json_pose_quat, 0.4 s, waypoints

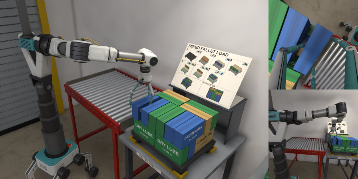R 180 -743 1008, -2 -3 -100, 30 95 -3, 131, tips 0 -42 204, 75 43 200, -76 44 200. Base. Camera -794 -1289 1674, 75 48 -46, 54 -84 0
{"arm": {"position": [0.180, -0.743, 1.008], "rotation": [0.009, -0.153, -0.988, 0.014], "gripper": 0.131, "thumb": [0.000, -0.042, 0.204], "index": [0.075, 0.043, 0.200], "middle": [-0.076, 0.044, 0.200]}, "base": [0.000, 0.000, 0.000]}

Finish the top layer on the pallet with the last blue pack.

{"arm": {"position": [0.180, -0.744, 1.022], "rotation": [0.029, -0.147, -0.976, 0.159], "thumb": [0.000, -0.041, 0.204]}}
